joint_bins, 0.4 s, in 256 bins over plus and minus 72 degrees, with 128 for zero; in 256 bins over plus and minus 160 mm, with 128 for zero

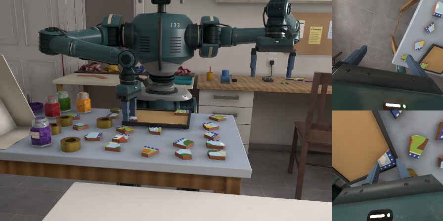R joints 86 34 -99 116 -98 81 11, 372 -96 32, 0 0 -100, 95 -31 0, 46. L joints 103 76 -86 107 -82 105 -148, 397 391 202, 0 0 -100, 0 -100 0, 110. Torso joints 355. Base. Camera 1405 65 343, -96 -3 -27, -3 100 2

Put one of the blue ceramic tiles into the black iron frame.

128 128 128 128 128 128 128 148 128 128 128 128 128 128 128 255 128 128 128 128
